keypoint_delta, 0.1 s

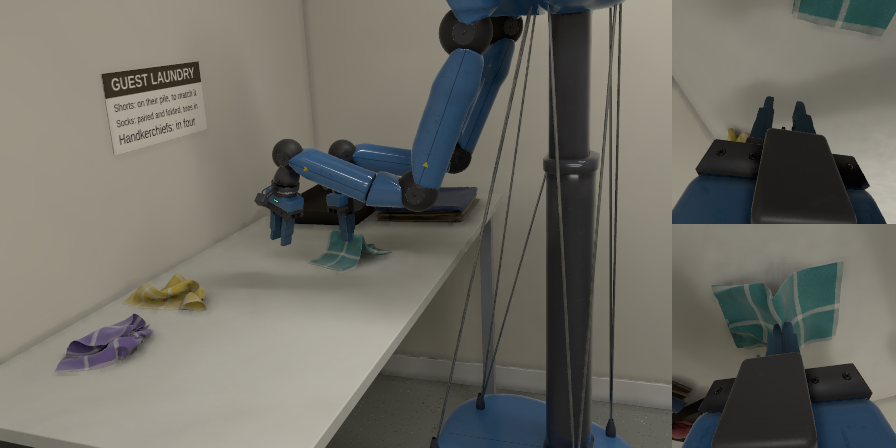R -10 538 1825, -1 100 0, -72 0 -69, 3. L -178 495 1711, -18 96 19, 67 26 -69, 29. Base. Camera 601, -2 27 96, 100 8 0

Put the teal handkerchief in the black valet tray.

R508457501482500503488499511 L500500500 B500500500
